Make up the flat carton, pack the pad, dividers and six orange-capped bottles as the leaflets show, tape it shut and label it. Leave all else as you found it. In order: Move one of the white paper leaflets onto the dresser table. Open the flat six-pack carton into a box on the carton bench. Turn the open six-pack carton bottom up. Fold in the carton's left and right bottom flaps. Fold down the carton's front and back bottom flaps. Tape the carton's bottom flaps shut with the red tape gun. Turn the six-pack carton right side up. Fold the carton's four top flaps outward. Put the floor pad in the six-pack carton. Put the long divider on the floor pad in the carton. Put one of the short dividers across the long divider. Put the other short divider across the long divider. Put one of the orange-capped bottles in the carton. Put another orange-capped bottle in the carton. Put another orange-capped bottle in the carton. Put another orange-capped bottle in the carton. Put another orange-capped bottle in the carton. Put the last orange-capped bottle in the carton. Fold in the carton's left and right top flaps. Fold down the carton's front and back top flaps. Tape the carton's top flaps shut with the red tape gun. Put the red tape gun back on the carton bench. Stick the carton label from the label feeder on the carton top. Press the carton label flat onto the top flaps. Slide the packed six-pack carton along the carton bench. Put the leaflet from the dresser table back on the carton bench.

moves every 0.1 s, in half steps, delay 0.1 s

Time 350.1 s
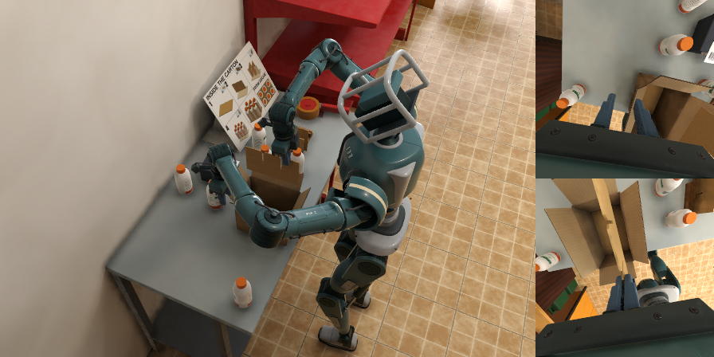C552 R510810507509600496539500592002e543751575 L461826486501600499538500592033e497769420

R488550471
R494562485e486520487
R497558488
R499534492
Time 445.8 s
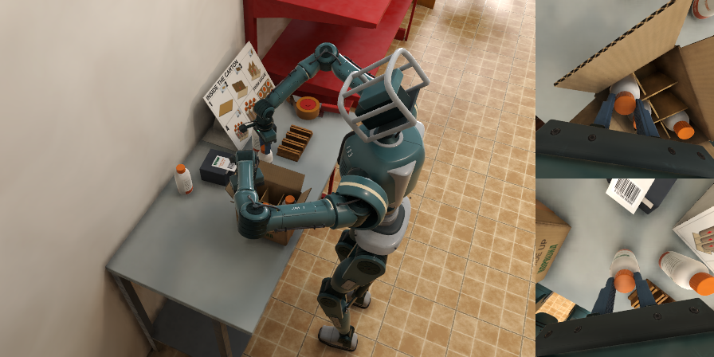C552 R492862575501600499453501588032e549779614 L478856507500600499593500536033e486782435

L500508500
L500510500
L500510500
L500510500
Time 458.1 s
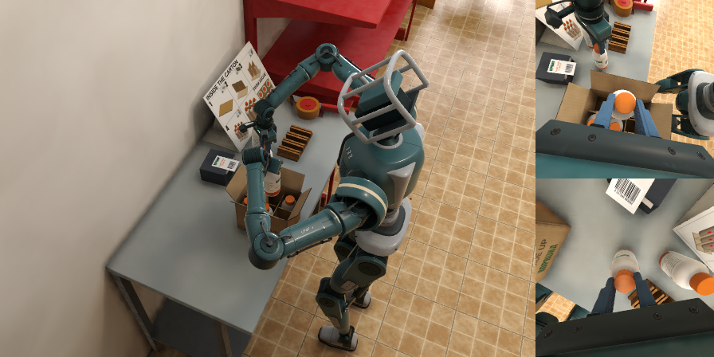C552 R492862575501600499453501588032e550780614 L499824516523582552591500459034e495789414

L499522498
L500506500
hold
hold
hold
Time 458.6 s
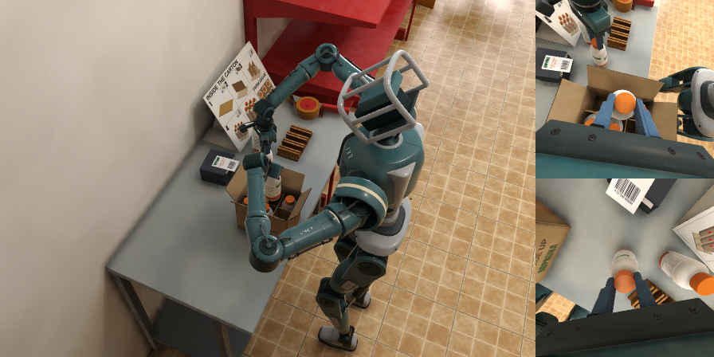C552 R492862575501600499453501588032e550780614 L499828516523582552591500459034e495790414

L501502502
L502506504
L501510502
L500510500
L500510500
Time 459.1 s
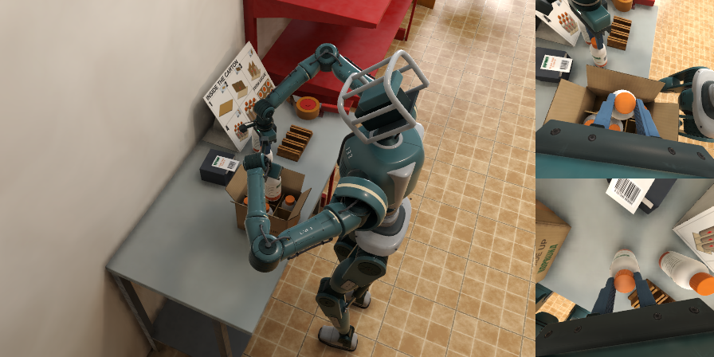C552 R492862575501600499453501588032e550780614 L499829517523582552591500459034e495791414

L500510500
L500510500
L500510500
L500510500
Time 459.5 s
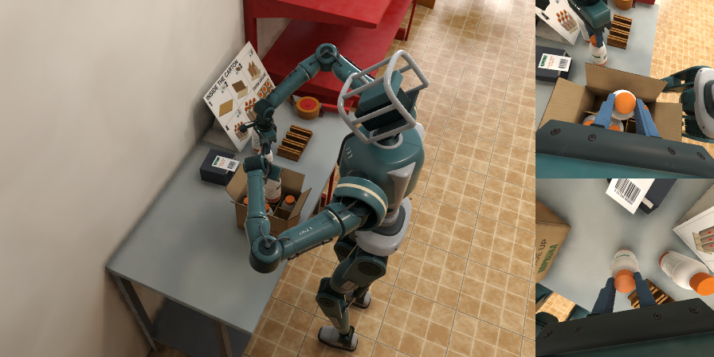C552 R492862575501600499453501588032e550780614 L499831517523582552591500459034e495792414

L500510500
L500510500
L502510499
L502510499
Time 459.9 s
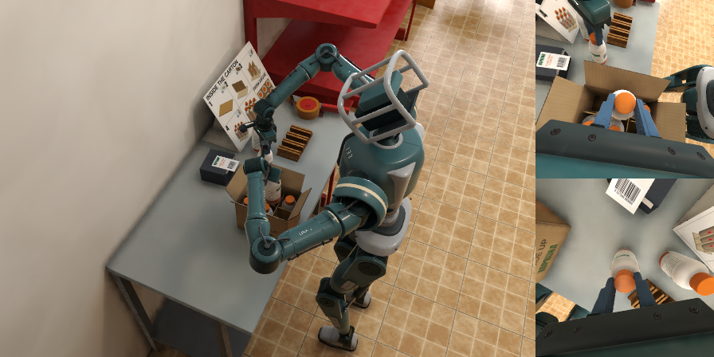C552 R492862575501600499453501588032e550780614 L499834517523582552591500459034e495793414

L500510500
L499510498
L500510500
L500510500
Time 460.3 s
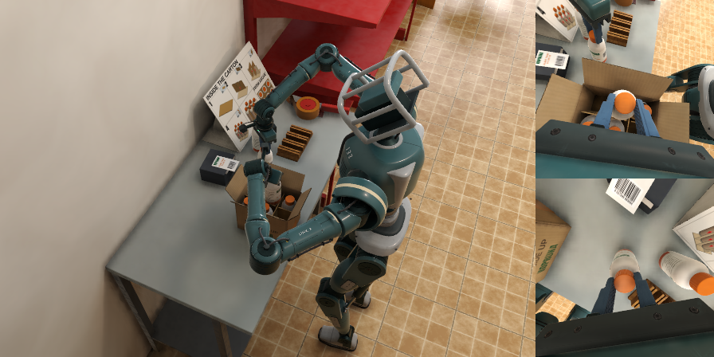C552 R492862575501600499453501588032e550780614 L499837517523582552591500459034e495794414

L500510500
L500510500
L500510500
L499510498
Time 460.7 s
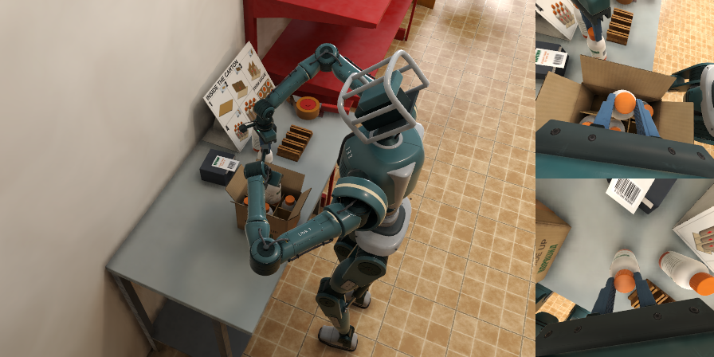C552 R492862575501600499453501588032e550780614 L499839517523582552591500459034e494795414

L499510498
L500510500
L500510500e500496500
L500510500
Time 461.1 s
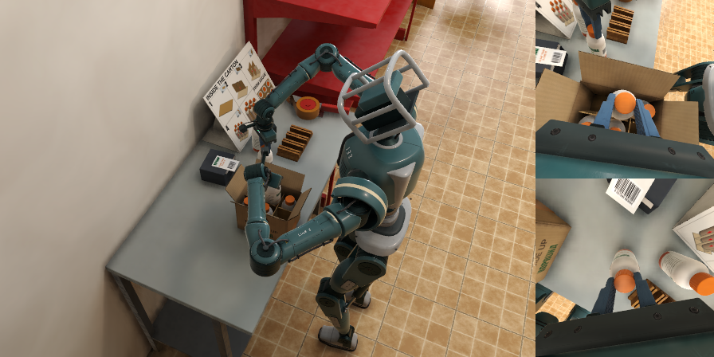C552 R492862575501600499453501588032e550780614 L499842517523582552591500459034e494795414

L500510500
L500512500
L500510500
L500510500
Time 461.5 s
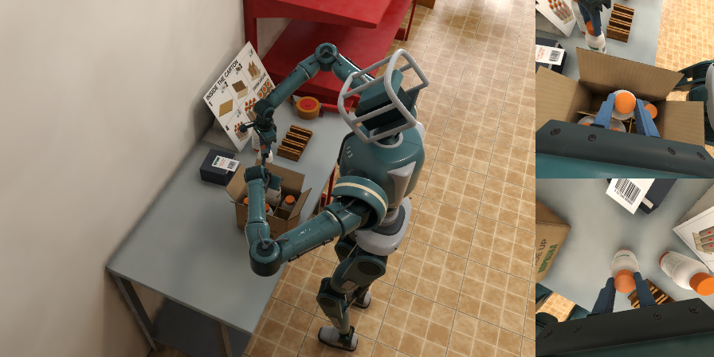C552 R492862575501600499453501588032e550780614 L499844517523582552591500459034e494796414

L500510500
L500510500
L500510500
L501510497
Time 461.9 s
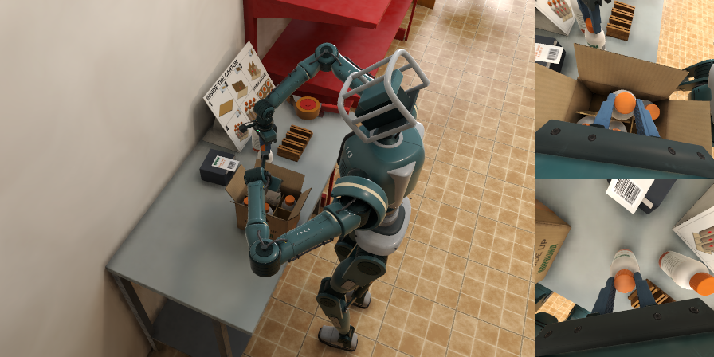C552 R492862575501600499453501588032e550780614 L499847517523582552591500459034e494797414

L501510497
L499508498
L500508500
L500510500
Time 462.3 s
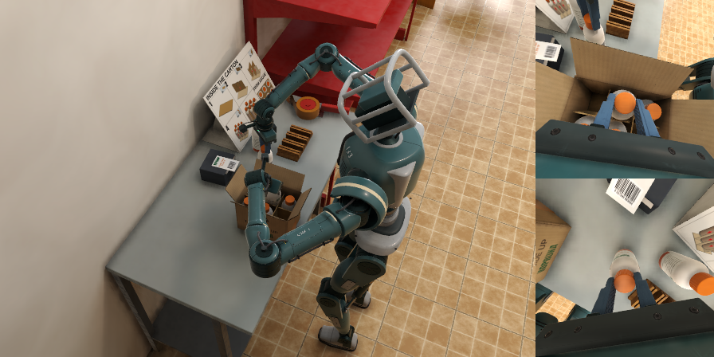C552 R492862575501600499453501588032e550780614 L499849516523582552591500459034e494798414

L500510500
L499510498
L499510498
L500512500
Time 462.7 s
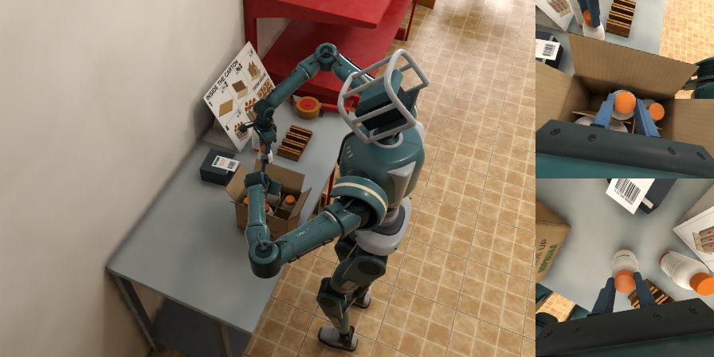C552 R492862575501600499453501588032e550780614 L499851516523582552591500459034e494799414

L500510500
L500510500
L500510500
L502510499
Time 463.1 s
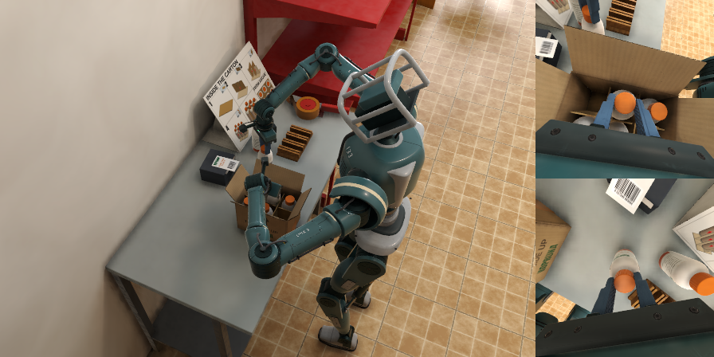C552 R492862575501600499453501588032e550780614 L499854516523582552591500459034e494800414

L502508499
L500508500
L500510500
L500510500
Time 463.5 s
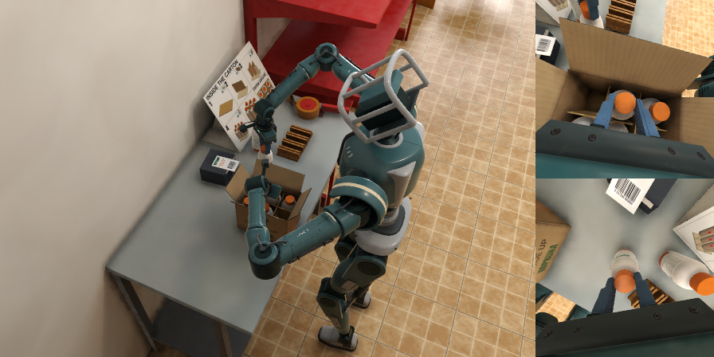C552 R492862575501600499453501588032e550780614 L499856516523582552591500459034e494801414

L500510500
L500510500
L502510499
L500508500
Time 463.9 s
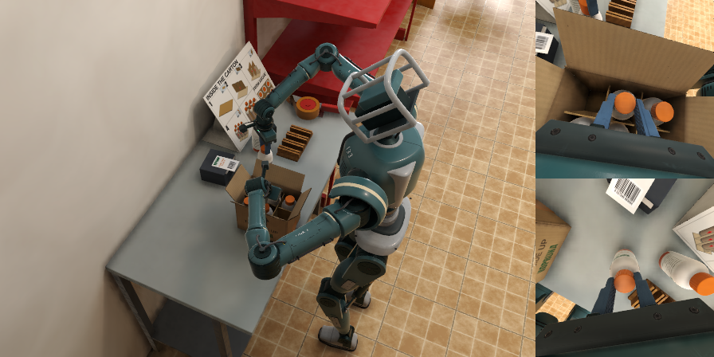C552 R492862575501600499453501588032e550780614 L499859516523582552591500459034e494802414

L500508500
hold
hold
L500498500
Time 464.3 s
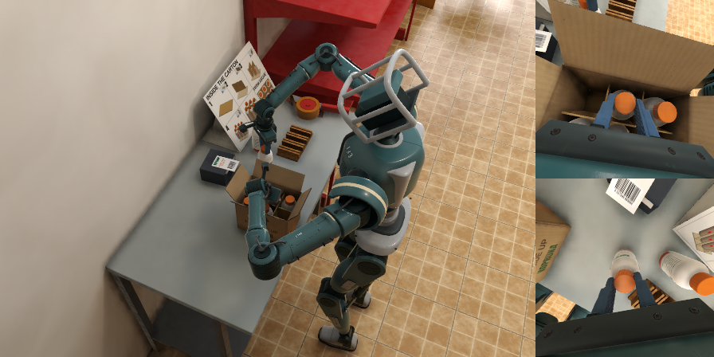C552 R492862575501600499453501588032e550780614 L499860517523582552591500459034e494802415

hold
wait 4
L499502498500502500514
L502502499500502500510
L502502499500500500500
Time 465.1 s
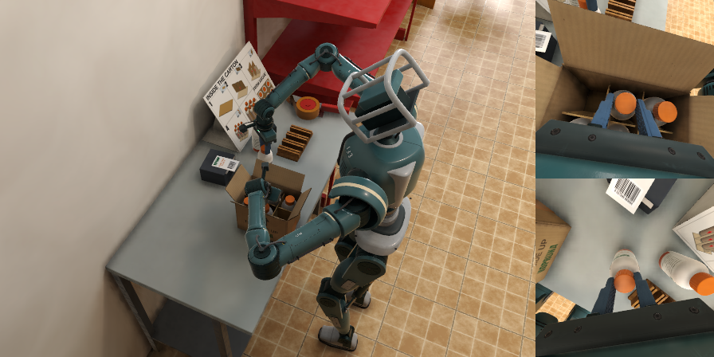C552 R492862575501600499453501588032e550780614 L499860516524582552591500458046e494802415

R500498500 L500498500
R500482500 L498486494
R500462500 L494470492
R499440498 L493450488
